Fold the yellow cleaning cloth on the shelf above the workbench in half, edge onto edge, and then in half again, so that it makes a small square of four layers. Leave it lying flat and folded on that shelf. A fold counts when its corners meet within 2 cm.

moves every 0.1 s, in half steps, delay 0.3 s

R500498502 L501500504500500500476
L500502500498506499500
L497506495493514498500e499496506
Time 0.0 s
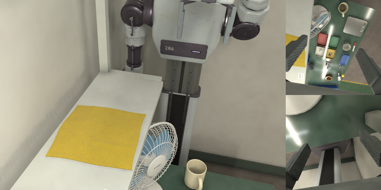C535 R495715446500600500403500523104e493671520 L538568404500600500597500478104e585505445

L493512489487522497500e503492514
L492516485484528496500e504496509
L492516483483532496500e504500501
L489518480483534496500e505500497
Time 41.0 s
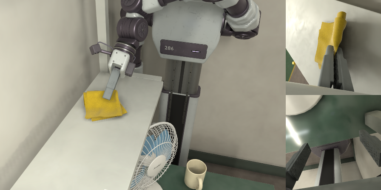C535 R495716446500600500403500523104e493671520 L475616396470571437495565576003e547535429

hold
hold
hold
hold
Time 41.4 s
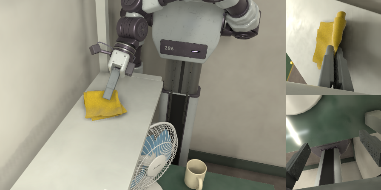C535 R495716446500600500403500523104e493671520 L475616396470572437495564576003e547535429

Le502510491
Le503522481
Le502530475
L504490499494500499500
L503476497487500499500
L503462497480500501500
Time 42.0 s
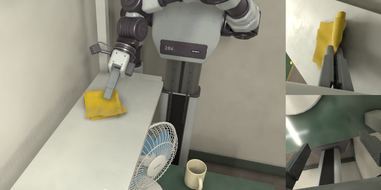C535 R495716446500600500403500523104e493671520 L475616396470572437495564576003e548538426

L504450493474502502500
L505450478472504503500
L505456462473504500500
L504470450480502501500
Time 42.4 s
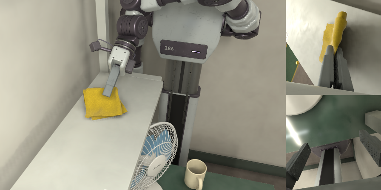C535 R495716446500600500403500523104e493671520 L475610395469565430495572569003e546535430

L502482442486500501500e505498497
L503492454490500500500e504496501
L503496481e502496501
hold
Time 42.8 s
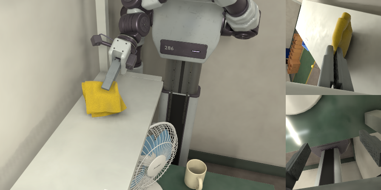C535 R495716446500600500403500523104e493671520 L475602386468552421496582556003e547534430

hold
L503498503
hold
hold
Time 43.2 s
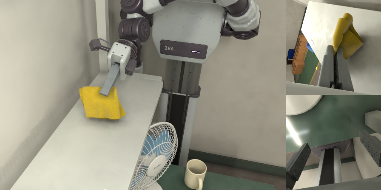C535 R495716446500600500403500523104e493671520 L475602382468550420496584554003e547533431

hold
hold
hold
hold
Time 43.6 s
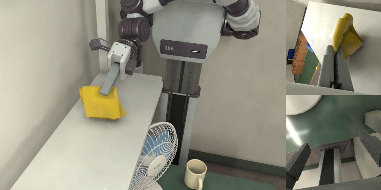C535 R495716446500600500403500523104e493671520 L475602382468550420496584554003e547533431

hold
L510504516504500501500
L516510531508500500500
L523516544510498500500
L525520550512496499500
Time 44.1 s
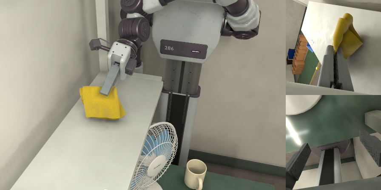C535 R495716446500600500403500523104e493671520 L475602382468550420496584554003e547533431

L525526552516496498500
L523528550518496498500
L520530547520498499500e507492502
L517530543520500499500e508486508
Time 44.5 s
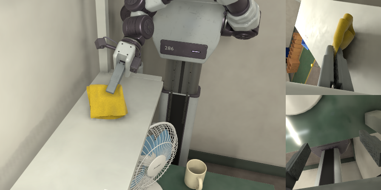C535 R495716446500600500403500523104e493671520 L479606391469557424495579561003e548532431

L515528537518500500500e512492497
L512524530517500502500e513504485
L506516517513500501500e511506485
hold
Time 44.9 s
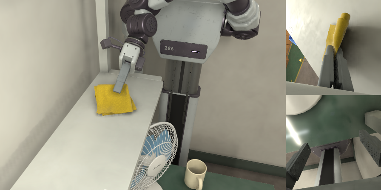C535 R495716446500600500403500523104e493671520 L483613400470567432495570571003e549530432

hold
hold
hold
L503492503500500500523
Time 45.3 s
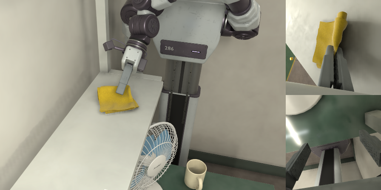C535 R495716446500600500403500523104e493671520 L484616403470572437495565576003e551530431

L505486503
L506480507
L508476517502500501500
L513468538511500502500
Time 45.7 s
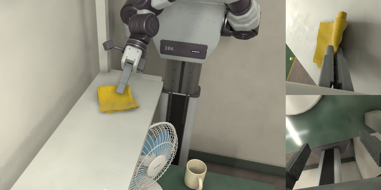C535 R495716446500600500403500523104e493671520 L484615403470572437495565576003e551530431

L516460558523500501500
L517448570532500503500e550456510
L520440573536500504519e561450514
L526436555538500503500e572464499
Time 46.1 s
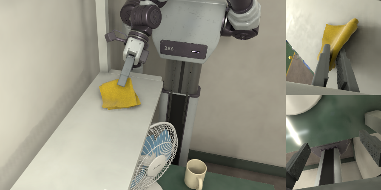C535 R495716446500600500403500523104e493671520 L486607412469578445495556583026e556525432

L528440532537500501500
L521462511525500500500
L509486502
hold
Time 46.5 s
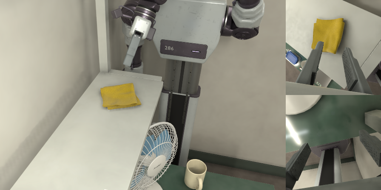C535 R495715446500600500403500523104e493671520 L491595422467588466493533594042e570517432

hold
hold
hold
L502502491503492503492
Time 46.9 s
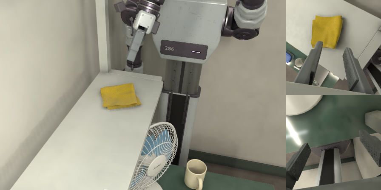C535 R495716446500600500403500523104e493671520 L491594421468589468494532595042e572517432

L498504482507482504500
L492508475510474506500
L489512472510468508500
L488516470509464510500
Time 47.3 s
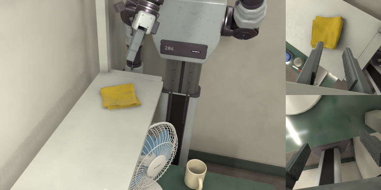C535 R495716446500600500403500523104e493671520 L490595420468589468487529595033e571518431

L490518469509464510500
L490522469511464510500
L490522469511464510500
L490526469511464510500
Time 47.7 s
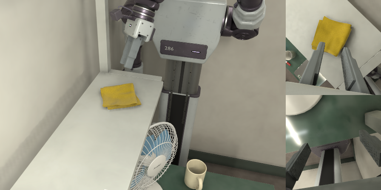C535 R495716446500600500403500523104e493671520 L487598413471590467463521590034e567522428

L490528469511466510500
L490530469511466510500
L491532471509466510500
L492530475508468508500
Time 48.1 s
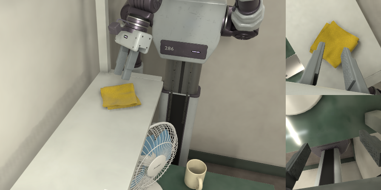C535 R495716446500600500403500523104e493671520 L485604406473591468439510579034e563528425

L495528479508474506500
L497530488
L501534498500496502500
L503530503
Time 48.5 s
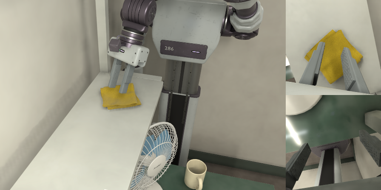C535 R495716446500600500403500523104e493671520 L483611400475591468422501563034e559534422

L505520503
L505514503
L502508501
L502504500500508500500
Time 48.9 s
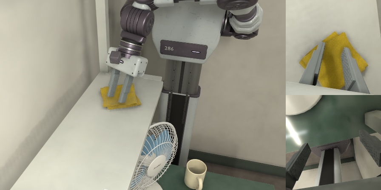C535 R495716446500600500403500523104e493671520 L482617399475591468421500561034e558538419

L504502499500518500500
L507502496500528500500
L509502494500534500500e533502482
L509502494500538500500e535502481
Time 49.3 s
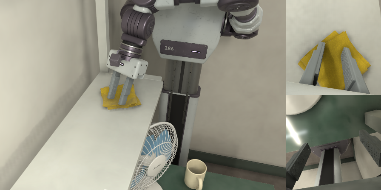C535 R495716446500600500403500523104e493671520 L482618399474591469425501566033e560539418

L509502496500538502500e535506481
L508502498500538502500
L510502498500538500500
L509502496500538500500
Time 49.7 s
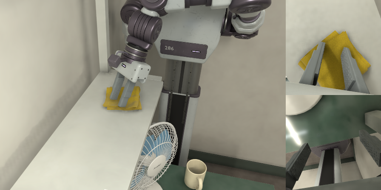C535 R495716446500600500403500523104e493671520 L483618398466591477444501583033e567539415

L509502496502534500500
L508502498502526500500
L506502501500518500500
L504502501500510500500
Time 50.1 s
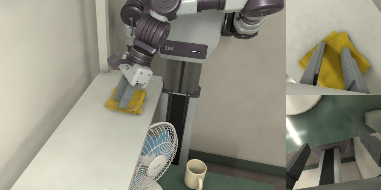C535 R495716446500600500403500523104e493671520 L485618397462591486467501595033e572540412

hold
hold
L502490501
L502480501500498500500
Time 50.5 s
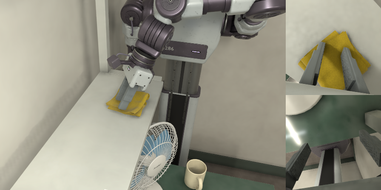C535 R495716446500600500403500523104e493671520 L485618397460591490476501597033e574540411

L501480498500488500500
L501488496500474500500
L501492494498468500500
L501494494498466499500
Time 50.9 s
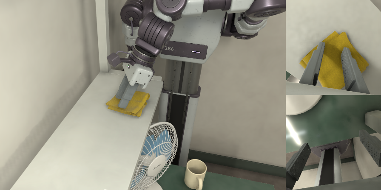C535 R495716446500600500403500523104e493671520 L485616396461591488472500596034e574539412

L500496492500464498500
L500496492500464498500
L502496491498464499500
L502496493498464500500
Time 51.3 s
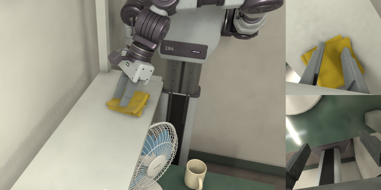C535 R495716446500600500403500523104e493671520 L485615394466592479449501586034e569538415

L502496493498464500500
L502496493500464498500
L502498493500466498500
L502500493498466499500
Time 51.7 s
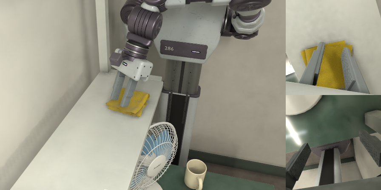C535 R495716446500600500403500523104e493671520 L485614392473591470428502569034e563537418

L504500493498464499500e463494526
L505500495500464500500e461488532
L505500495500464500500
L505502495498464499500e460504528
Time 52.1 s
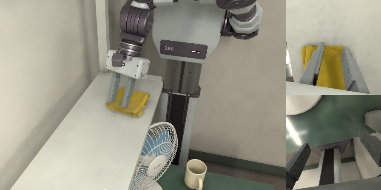C535 R495716446500600500403500523104e493671520 L485614390484591463411503546034e556536422

L505502495498470499500
L503502497498476500500
L504510499500484500500
L504516501
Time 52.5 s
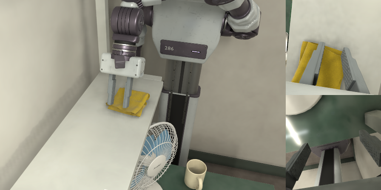C535 R495716446500600500403500523104e493671520 L485615389494591460403504523034e548536428

L504514501e494504501
L504510501e497498503
L503506503
L503504503
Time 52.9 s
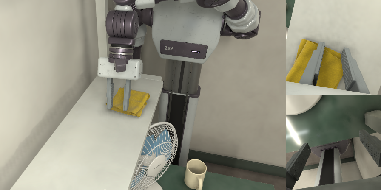C535 R495716446500600500403500523104e493671520 L485618388496591459402504518034e546538428

hold
L502504501
hold
hold
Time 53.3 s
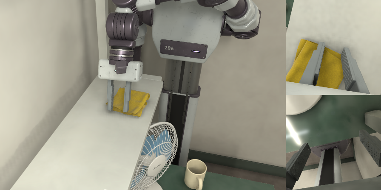C535 R495716446500600500403500523104e493671520 L485618388496591459402504518033e545537429

hold
Le499518488
Le500526482
L502504501500500498500e497526486
L502504501499500496500e487520497
L503504503499502494500e486516501
Le490510500
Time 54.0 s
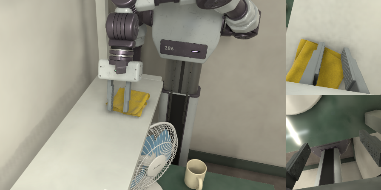C535 R495716446500600500403500523104e493671520 L485618388496591459402504518033e545540427

hold
L502506501502500500500
hold
hold
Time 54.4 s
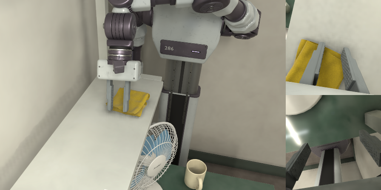C535 R495716446500600500403500523104e493671520 L485618388499591458402507519033e544542427

L505504503500500500500
L507504502500500502504e506494499
Le506492501
L509504502500500502507
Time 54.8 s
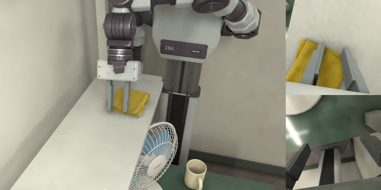C535 R495716446500600500403500523104e493671520 L485618388499591459402507519033e544542427

L509504502e504494501
L507504502502502500504e503492503
L509504502e501492504
L507504502502500500505e502496501
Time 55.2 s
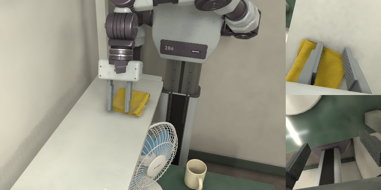C535 R495716446500600500403500523104e493671520 L486618388497591458402505518040e546539427

Le502498500
hold
L502502501
L504496501e499494506
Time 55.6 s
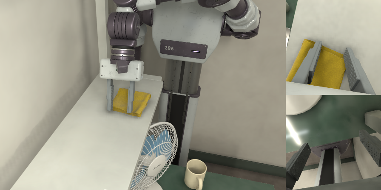C535 R495716446500600500403500523104e493671520 L487618388497591459402505518048e546537428

L504486501e502490508
L505472505500502500500e505488505
L513456511498510500500e523466509
L522448515498518500500e540452511
